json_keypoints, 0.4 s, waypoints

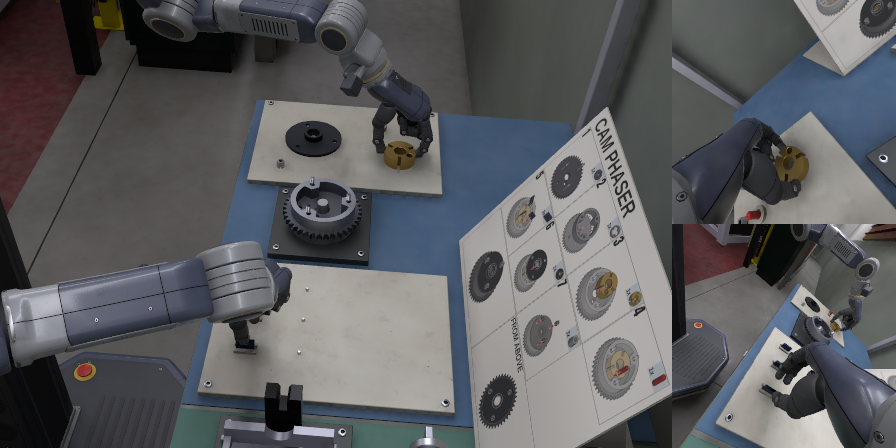R 370 -197 52, 0 0 -100, 0 100 0, 17, tips 15 31 125, 24 63 125, 6 63 125, -10 40 66, -21 39 60. L 570 224 24, 0 0 -100, -100 6 0, 32, tips 15 -14 124, 15 -77 125, 6 -44 70, -10 -40 62, -21 -40 55. Base. Camera 487 -793 802, -1 73 -69, 100 6 4
{"right": {"points": [369.6, -197.1, 171.7, 369.7, -215.1, 51.6, 369.9, -178.4, 51.7], "thumb": [14.8, 31.0, 124.6], "index": [23.6, 62.5, 125.2], "middle": [6.3, 62.8, 125.0], "ring": [-9.5, 40.4, 65.7], "little": [-21.2, 39.2, 59.5]}, "left": {"points": [569.9, 224.7, 143.7, 544.0, 225.9, 23.8, 595.5, 223.0, 23.7], "thumb": [15.3, -13.9, 124.4], "index": [14.8, -77.1, 125.2], "middle": [5.9, -43.9, 69.9], "ring": [-9.6, -39.7, 61.7], "little": [-20.8, -39.5, 55.5]}, "base": [0.0, 0.0, 0.000]}

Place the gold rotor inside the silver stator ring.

{"right": {"points": [369.4, -197.1, 171.3, 369.2, -215.5, 51.3, 369.6, -178.7, 51.3], "thumb": [14.7, 31.0, 124.6], "index": [23.6, 62.6, 125.2], "middle": [6.3, 63.0, 125.0], "ring": [-9.6, 40.6, 65.2], "little": [-21.0, 39.2, 59.6]}, "left": {"points": [570.3, 224.1, 147.7, 551.5, 225.4, 27.8, 588.0, 223.6, 27.6], "thumb": [16.3, -31.6, 121.4], "index": [16.5, -58.3, 121.4], "middle": [6.0, -43.9, 65.5], "ring": [-9.6, -39.7, 58.7], "little": [-20.8, -39.8, 53.0]}, "base": [0.1, 0.2, 0.000]}
